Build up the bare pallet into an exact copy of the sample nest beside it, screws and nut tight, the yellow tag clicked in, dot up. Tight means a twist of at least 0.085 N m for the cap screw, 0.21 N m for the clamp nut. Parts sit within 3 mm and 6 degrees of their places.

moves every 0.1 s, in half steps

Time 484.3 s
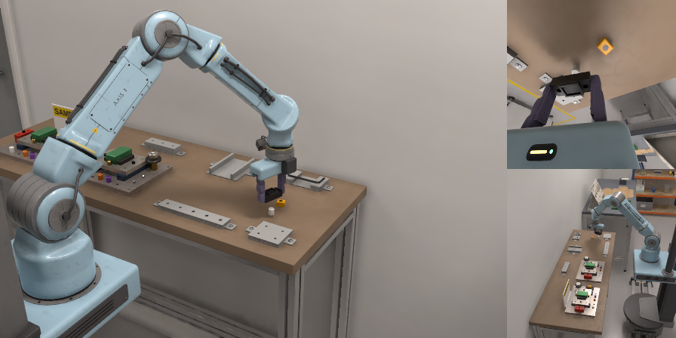C526 R512672573500600500575499566053e451572556

R419502541499490503500
R417502539501490502500
R416498538500490500500
R414498538500490500500
R417498539500490500500
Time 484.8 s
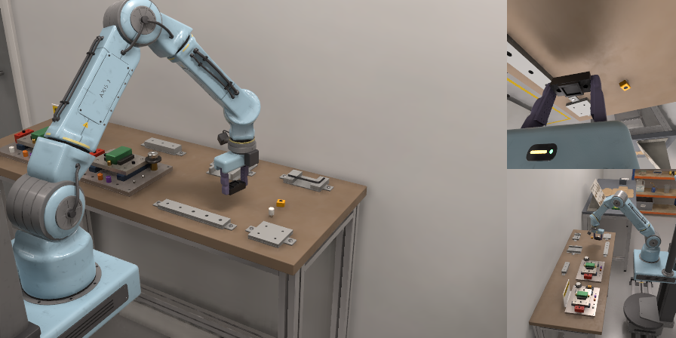C526 R489672584500600500569500572053e436566559

R419500539500492500500
R419502539500492500500
R419502539500490500500
R419500539501490502500
R419500539499490503500
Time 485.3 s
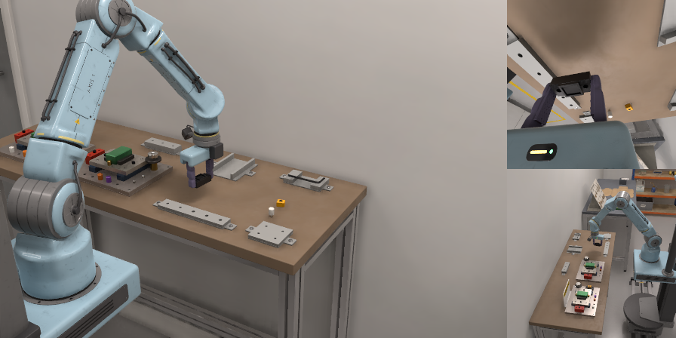C526 R467672594500600500562500578053e423562562

R419500539498490501500
R419500541500490500500
R417500541500490500500
R419500541500490500500
R419500541500492500500
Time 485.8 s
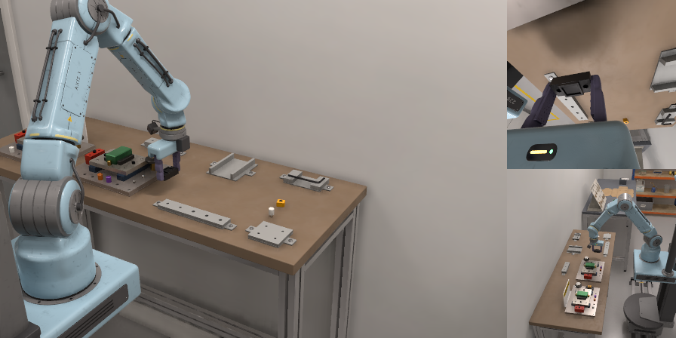C526 R444672605500600500555500584053e409561564

R421502540501492502500
R429506537500492500500
R440508533
R451512528
R458514525
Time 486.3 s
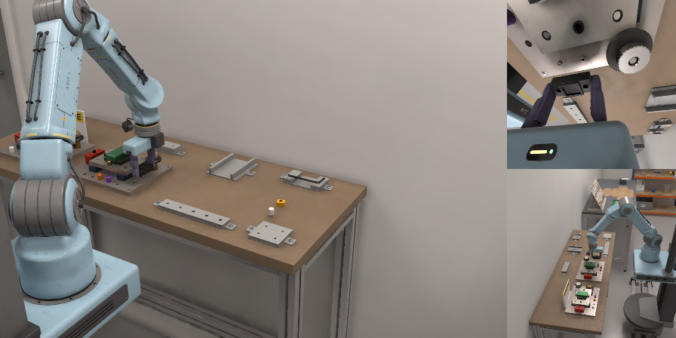C526 R427675614500600500552500586053e398563567

R472516517
R487518510
R495518504
R496512501
hold
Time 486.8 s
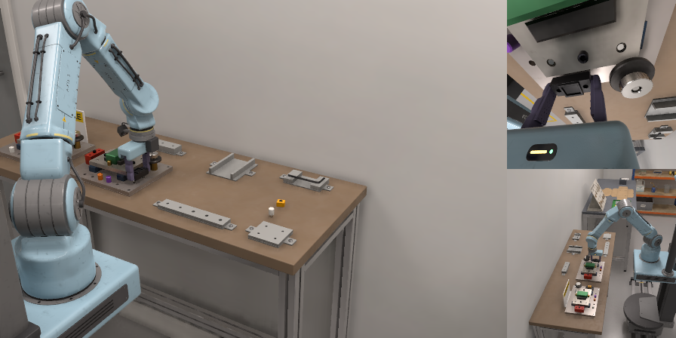C526 R424679616500600500551500586053e396566571

hold
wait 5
R501502497
hold
R501504497
R501504497
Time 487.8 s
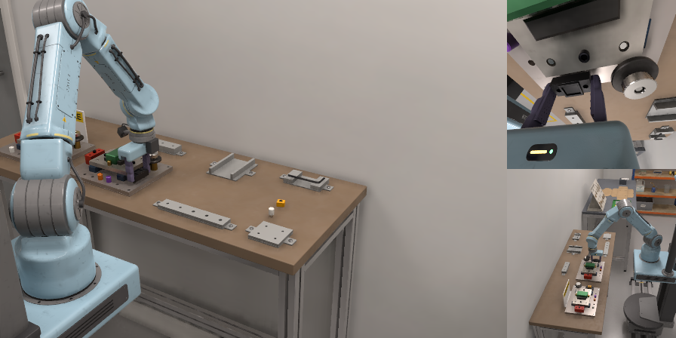C526 R424679616500600500551500586053e397566571

R502506499
R500506500
R500506500
R502506499
hold
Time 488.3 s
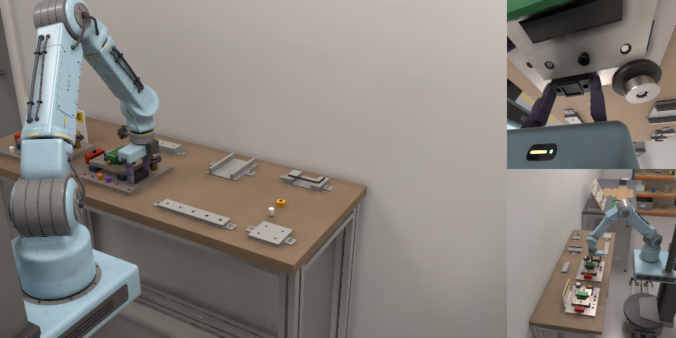C526 R424680616500600500552500586053e397567571

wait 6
R502502499
hold
R502506499
R502506499
R502506499
R502506499
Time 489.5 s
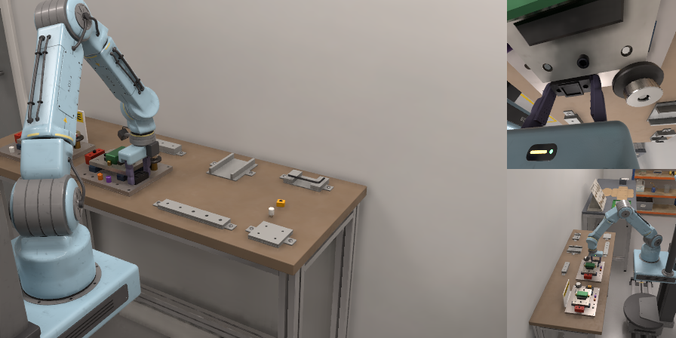C526 R424681616500600500552500586053e397567572

R502508499
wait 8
R502506499500498500514
R502502499500498500507
hold
R500500500
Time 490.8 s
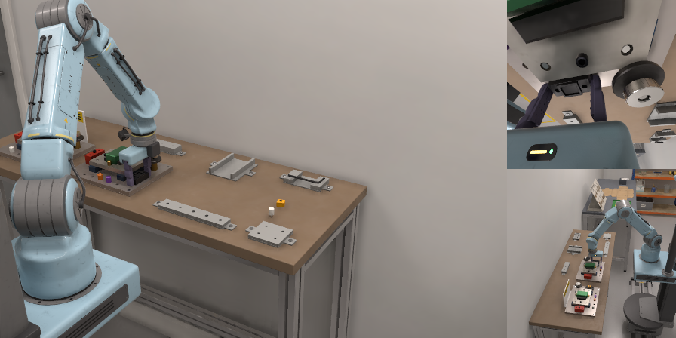C526 R425682616499600500551500586060e398567572

hold
R501500502
R501494502
R500490500
R499482498
R499476498
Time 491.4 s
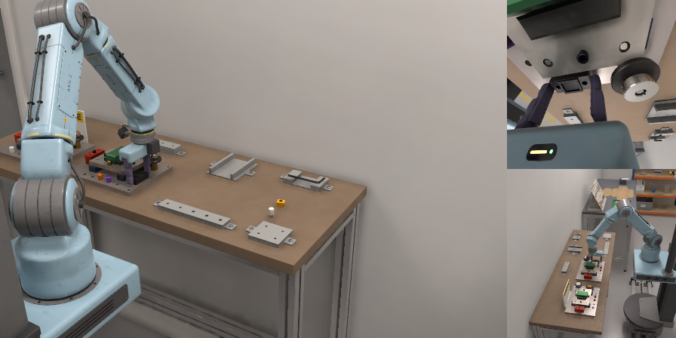C526 R425679616500600500551500586060e397566571

R500472500
R503472501
R502484499
R500496500
hold
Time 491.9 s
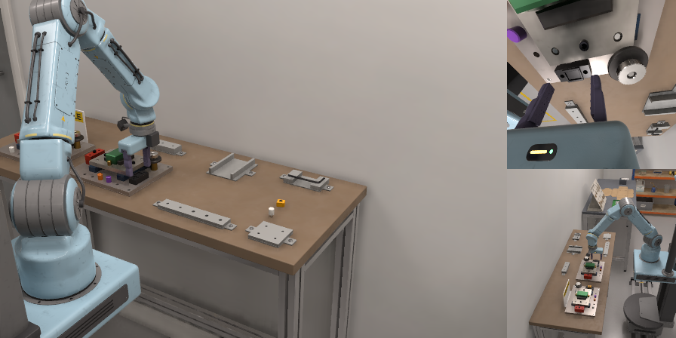C526 R425674616500600500551500586060e396563568

hold
R515496490500498500503
R535492480500496500493
R558492473500494500500
R574494469500492500486
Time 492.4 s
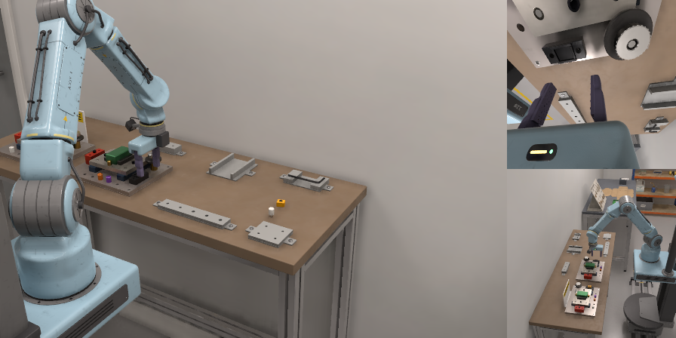C526 R434673611500600500548500588051e401562566

R582496468500490500500
R585498471500490500497
R586498472500490500500
R586498472500492500496
R583498471500492500500
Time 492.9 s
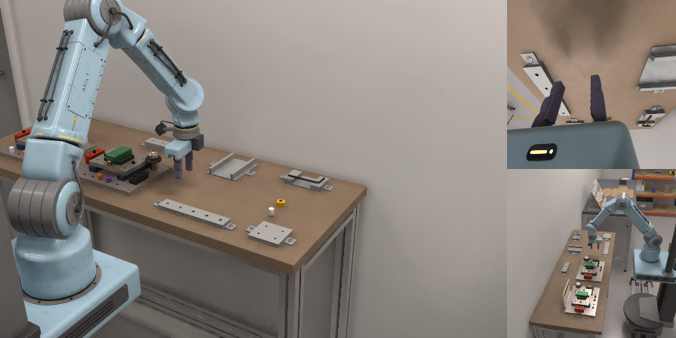C526 R457672603499600500540500592042e416562564

R585502471500490500496
R588502472499490498500
R586502472499490498496
R586500472500490500500
R588502472500492500496
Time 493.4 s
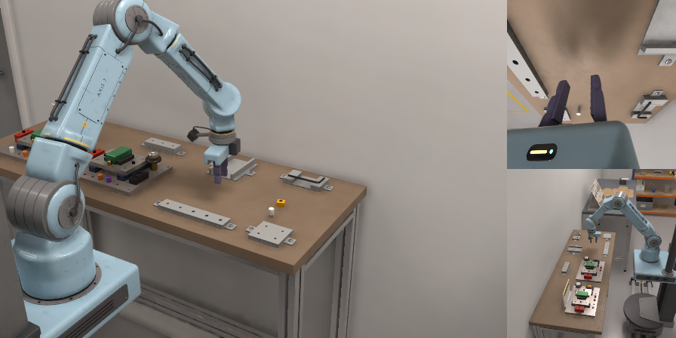C526 R481672596499600500531500595032e431565562

R584502473500492500500
R586502472500490500496
R584500473500490500500
R581500476500492500500
R571504478500494500500
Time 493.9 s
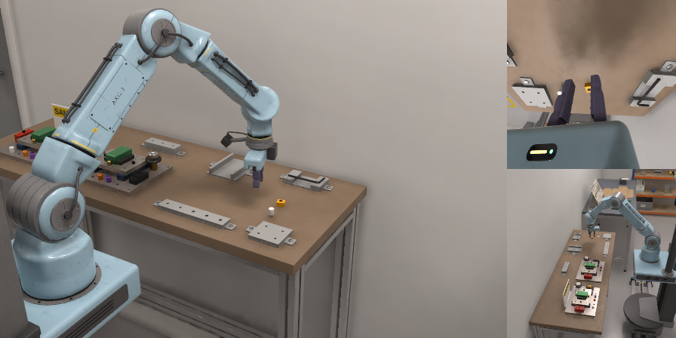C526 R502673589499600500523501597025e446571559

R559510481502496499500
R551514482501496497500
R543514485
R534516489500498500500
R524518490
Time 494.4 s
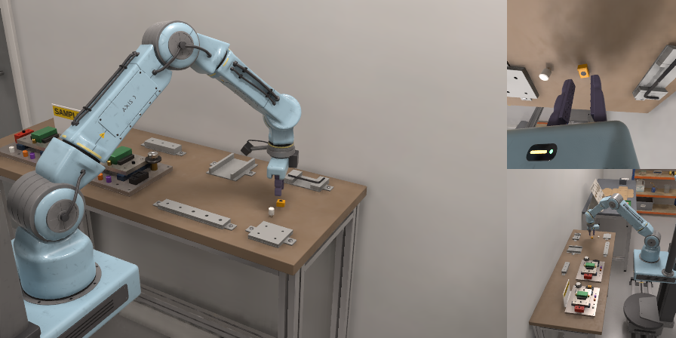C526 R516677585500600500520500598025e456577557

R513520495
R501516497
hold
R500502500
hold
hold
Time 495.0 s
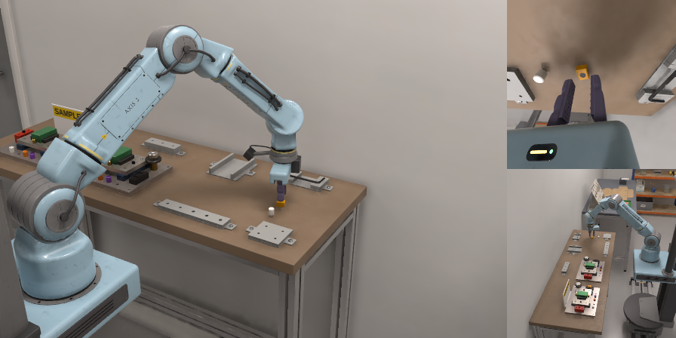C526 R517679584500600500520500598025e458579557

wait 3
R499502498
R499504496500502500500
R498508494
R496514495500502500500
R497518499
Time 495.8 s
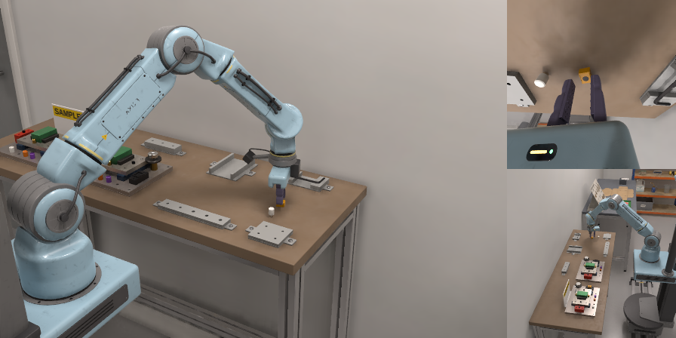C526 R516682583500600500521500598025e458579557

R500520500
R502516499
R500510500
R500504500
R499502498
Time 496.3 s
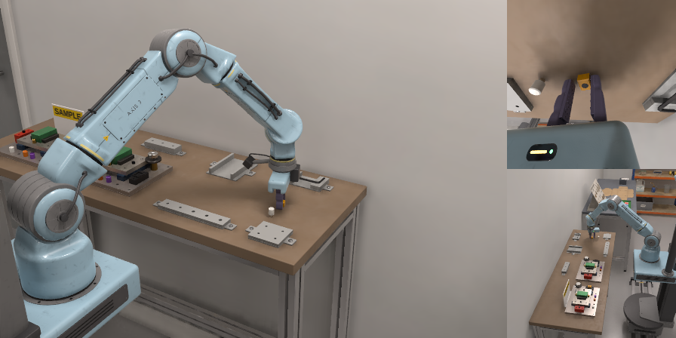C526 R516685583500600500521500598025e459581558

R501500497500500500474
hold
R500500500
hold
hold
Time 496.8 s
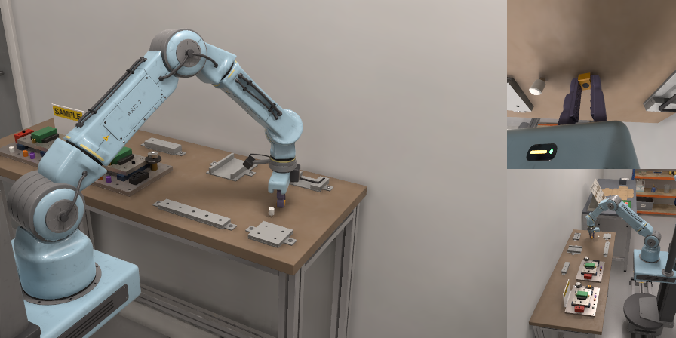C526 R516685583500600500521500598014e459581558

hold
hold
hold
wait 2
R500500500500500500514
R500500500500500500505
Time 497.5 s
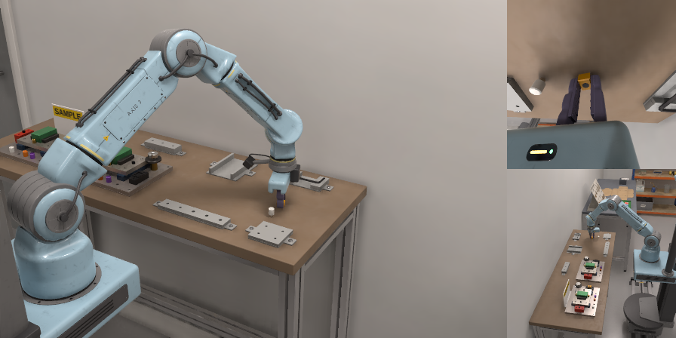C526 R516685583500600500521500598020e459581558

hold
hold
R500498500
hold
R500496500
R499498498
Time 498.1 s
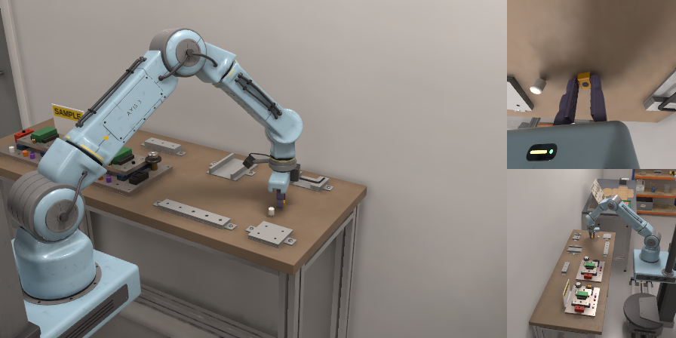C526 R516684583500600500521500598019e459581558

R499500498500500500480
R500500500
hold
hold
hold
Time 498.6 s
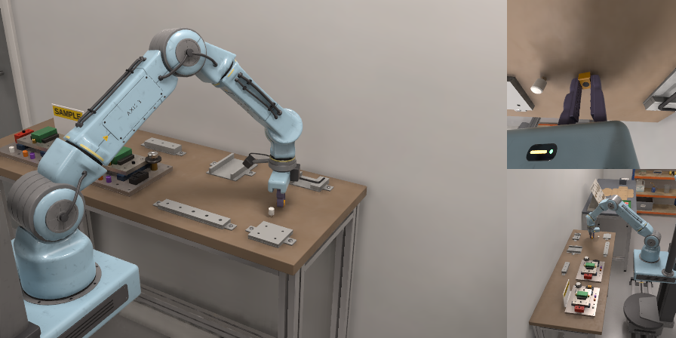C526 R516684583500600500521500598014e459581558

hold
hold
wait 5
R502494499
R500486500
R494472500500498500500
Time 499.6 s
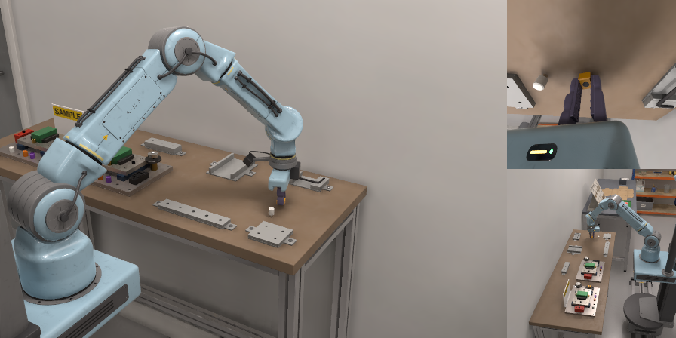C526 R516682583500600500521500598014e459580557

R484460504500494500500
R471450509500490500500
R458448514500484500500
R438462518498476501500
R425482521498470501500
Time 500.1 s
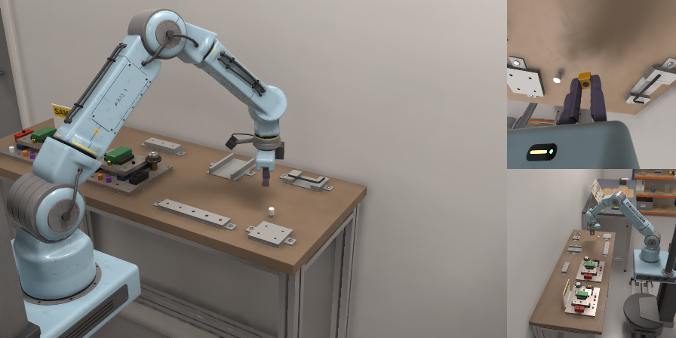C526 R504671586500600500505500600014e450570555

R417494524500466500500
R415496525500466500500
R415498525500466500500
R416500527500466500500
R415500525500468500500
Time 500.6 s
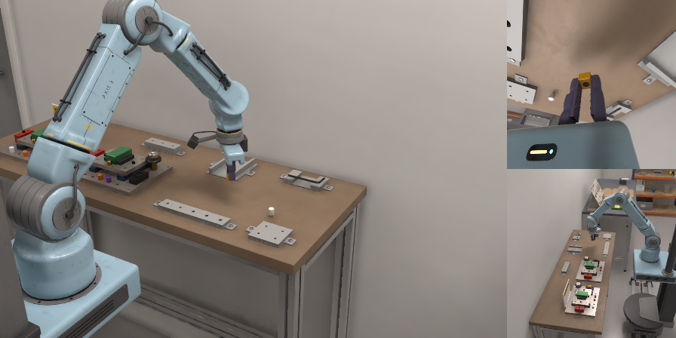C526 R481670593500600500473500596014e438563555

R416498522500468500500
R416500522501468502500
R415500525499466503500
R413498526498466501500
R411496525500468500500
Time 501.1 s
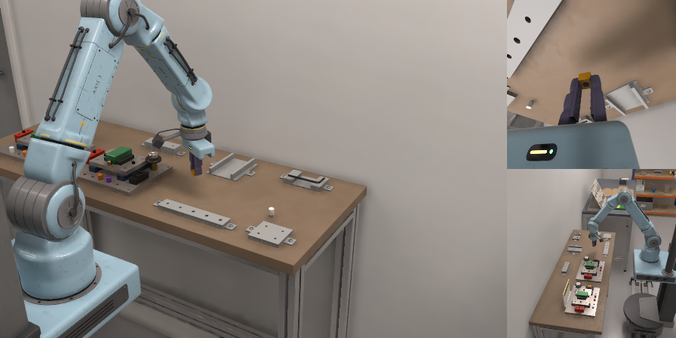C526 R458670599500600499445500584014e427559555

R413498524500468500500
R415502525500466500500
R415502525500468500500
R415502525500468500500
R417502524500470500500
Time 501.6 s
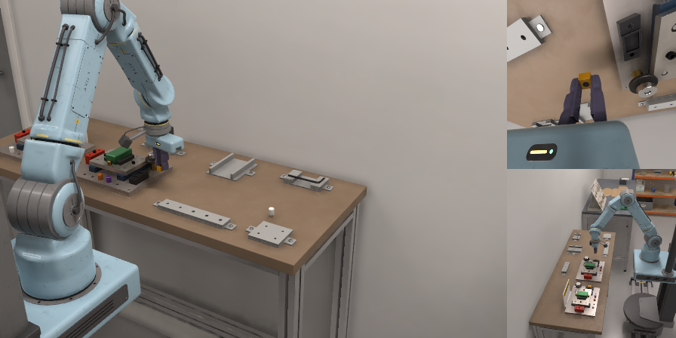C526 R436670605500600499424500565014e417557556

R425502523501474502500
R439506520501482502500
R452510519500488500500
R464516517500494500500
R477518511500496500500
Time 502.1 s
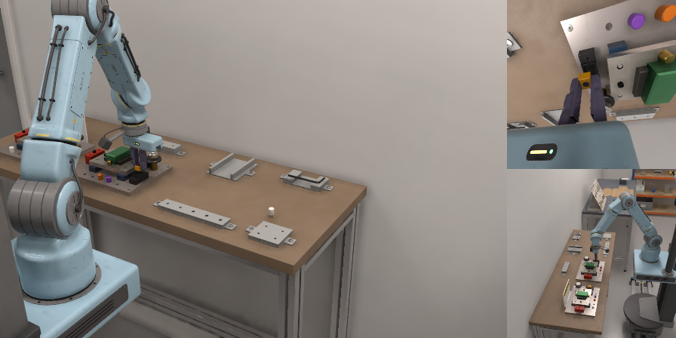C526 R420673611500600499414500552014e410558560

R490514506
R496510501
hold
hold
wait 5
R500502500
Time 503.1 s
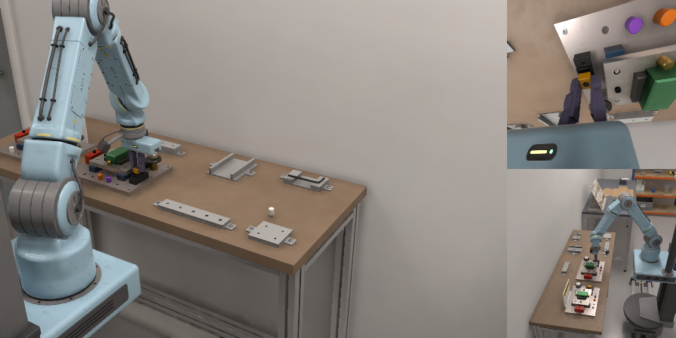C526 R419675611500600499414500551014e410559562

hold
R500504500
R500506500
R500506500
R499506498
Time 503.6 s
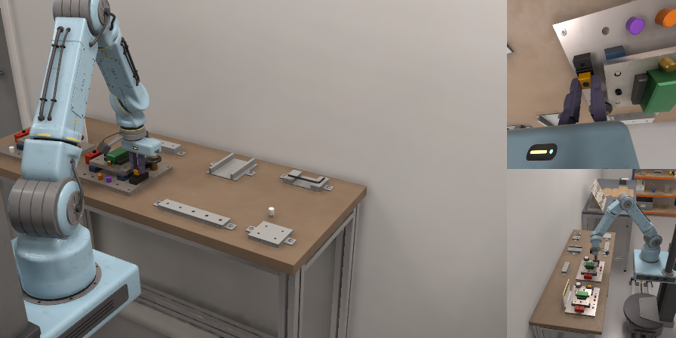C526 R419676611500600499414500551014e410560563

hold
R500504500
hold
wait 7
R500502500
R500504500
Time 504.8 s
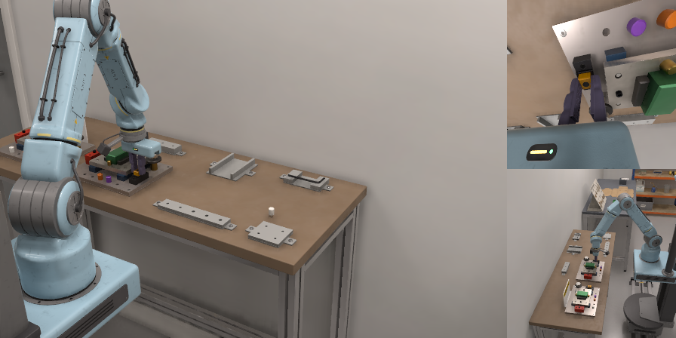C526 R419676611500600500414500551014e410560563

R500506500
R500506500
R499508498
R499510498
hold
R499512498
R499514498
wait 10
R499512498
R499510498
R499508498
R499506498
R499504498
R499500498
R499498498
hold
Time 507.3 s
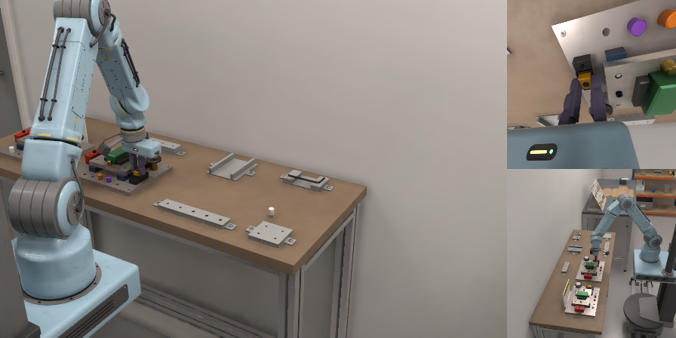C526 R419677611500600500414500551014e410560563

R499496498
hold
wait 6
R499502498
hold
R499504498
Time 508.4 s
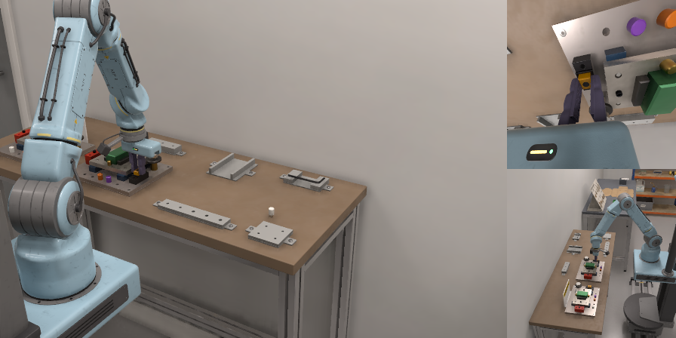C526 R419676611500600500414500551014e410560563

R499506498
R499506498
R499506498
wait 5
R499504498500500500514
R499504498500500500507
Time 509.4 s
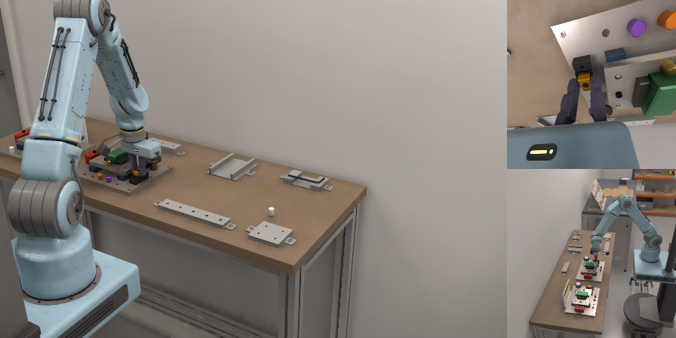C526 R419677611500600500414500551022e410560563

R500502500
R500500500
hold
R500498500
R500494500
R501486502
R501476502
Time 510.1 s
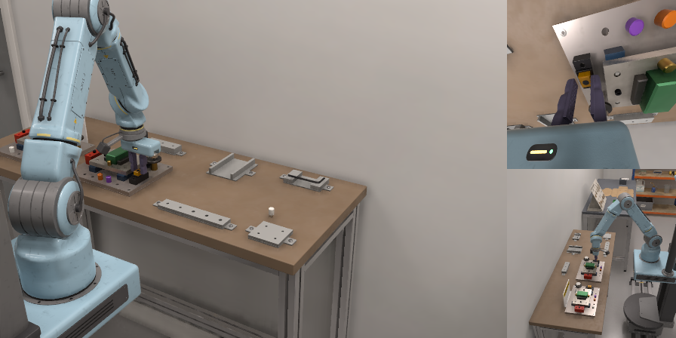C526 R419676611500600500414500551021e410560562

R498470501
R498480501
hold
hold
hold
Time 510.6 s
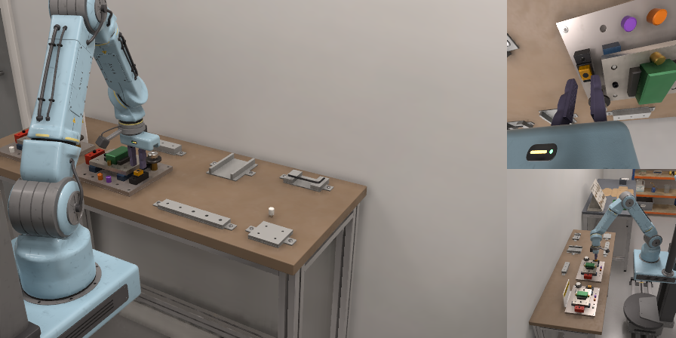C526 R419672611500600500414500551021e409558560

R516496492
R536494482500498500500
R557496471500496500500
R571500463
R581500459
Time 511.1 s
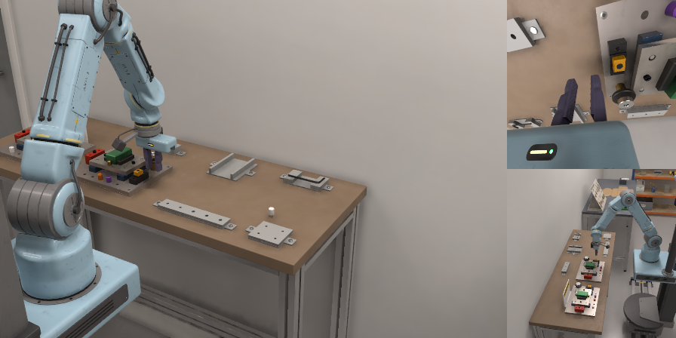C526 R430671606500600500413500550021e415556556

R581498459
R579500460
R575500462
R575500462
R578500463
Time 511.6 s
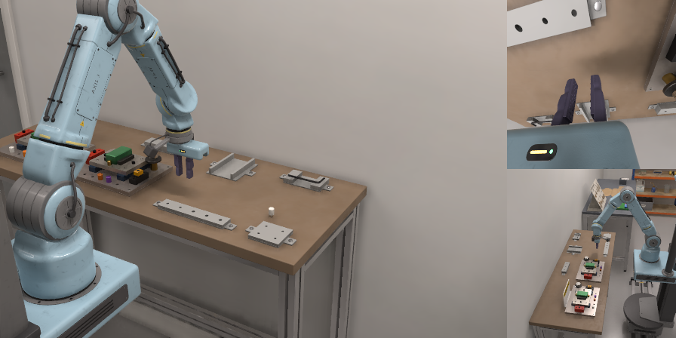C526 R452671595500600500413500550021e427556551

R580502462
R579502460
R577502461
R576502463
R576504463
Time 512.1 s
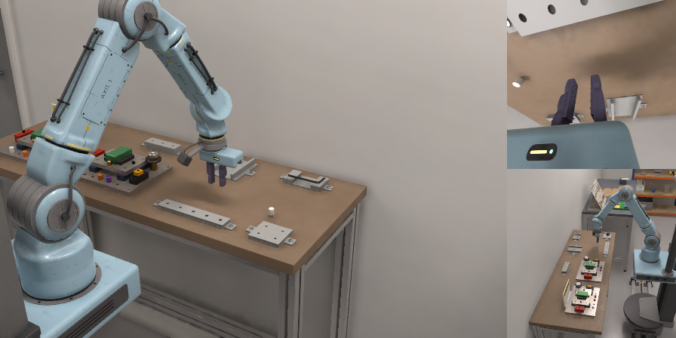C526 R475671584500600500413500550021e439558545

R578502463
R578500463
R578500463
R572504465
R566506465
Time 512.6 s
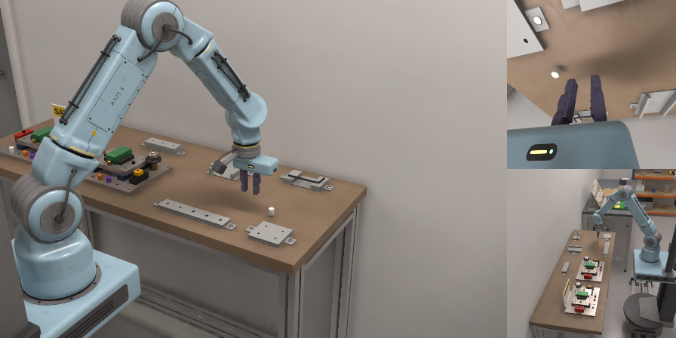C526 R494672575500600500413500550021e450561540

R558510468
R548512475
R536516482
R527516487
R514516492
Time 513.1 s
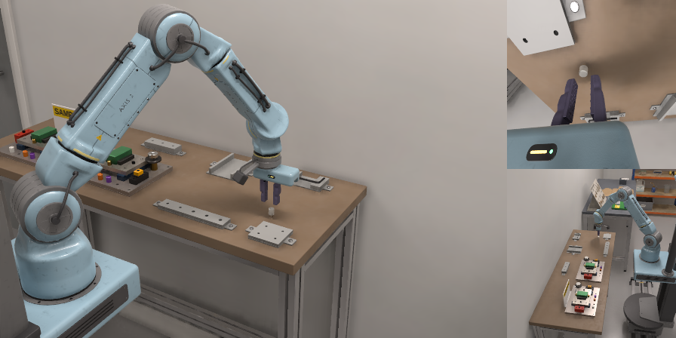C526 R506675568500600500413500550021e458566538

R505514496
hold
hold
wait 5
R503502501
R504504500
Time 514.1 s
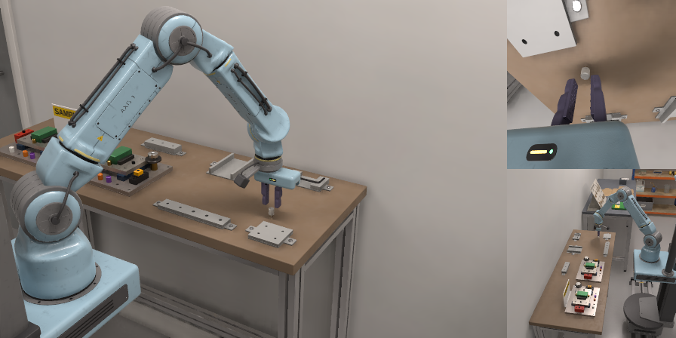C526 R507677568500600500413500550021e459567538

R504510500
R503514501
R500518500
R500520500
R500516500
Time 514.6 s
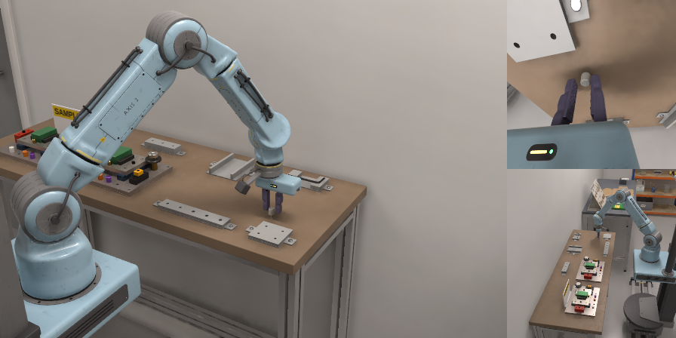C526 R508682568500600500413500550021e461569539

R500512500
R502506499
hold
R502500499
R500500500500500500478
hold
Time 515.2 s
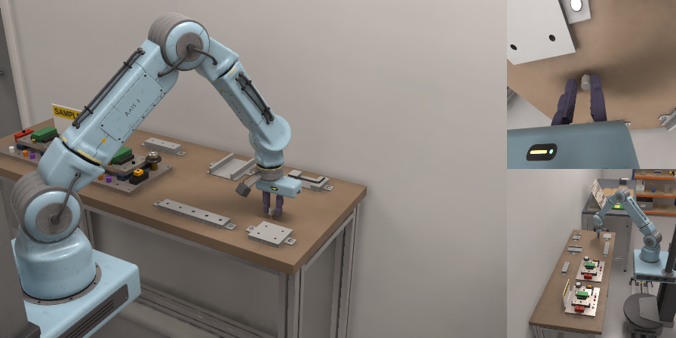C526 R508683568500600500413500550021e462570539

R500500500
hold
hold
hold
hold
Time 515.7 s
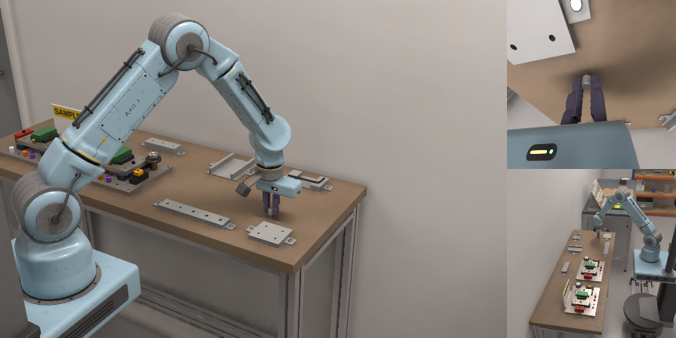C526 R508683568500600500413500550012e462570539

hold
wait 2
R500494500
R500484500
R496472501
R489460504
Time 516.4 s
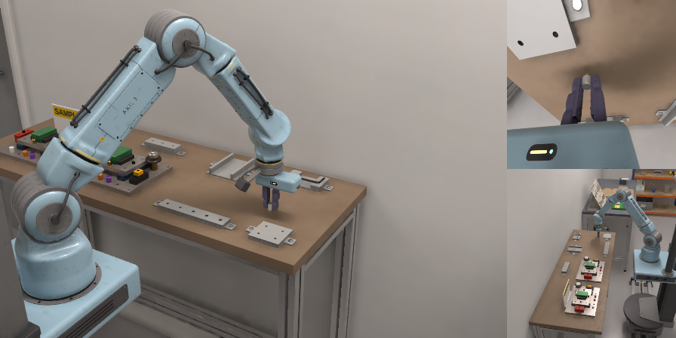C526 R507678568500600500413500550012e461568538

R472446511
R454438518
R433454527
R420474532
R412490533
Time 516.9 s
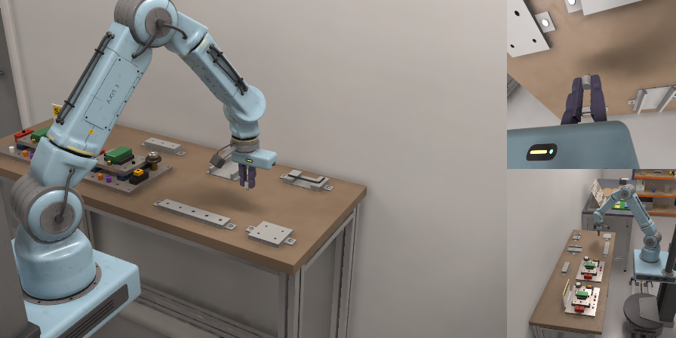C526 R493667573500600500413500550012e448559538

R406496533
R407498537
R410498538
R409500536
R408500534
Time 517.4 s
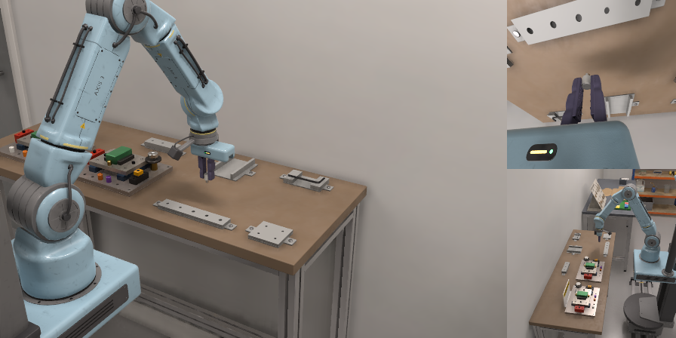C526 R466666584500600500413500550012e434554542

R409498536
R411498535
R411500535
R409500536
R409500536
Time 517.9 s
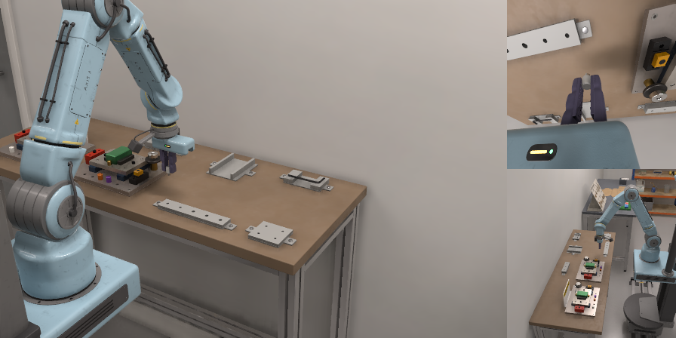C526 R441666594500600500413500550012e421552546

R411498535
R409496536
R406496535
R407498537
R408502539
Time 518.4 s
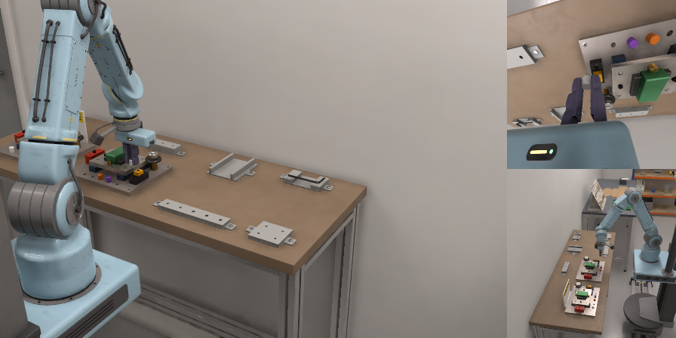C526 R415665603500600500413500550012e409552551

R409506542
R412508544
R410510544
R414508543
R421512540
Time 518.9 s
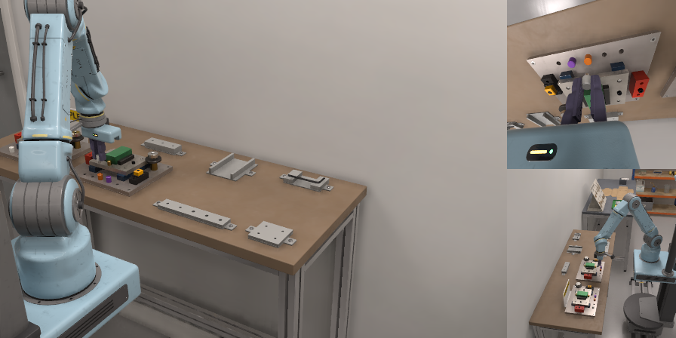C526 R393667614500600499413500550012e397556559

R432516535
R451524528
R466530522
R480532514
R488528507
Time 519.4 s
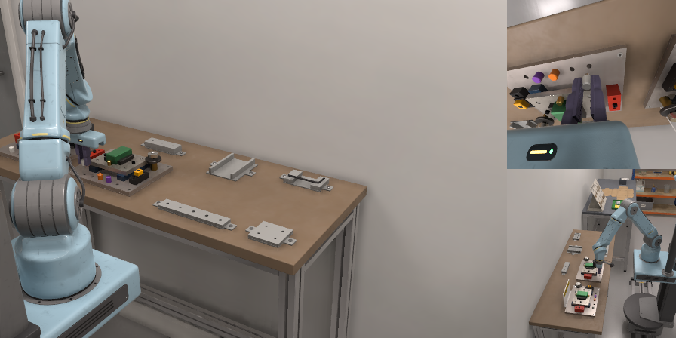C526 R381675621500600499413500550012e390563567

R494522502
R498514501
R500508500
hold
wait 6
R499502498
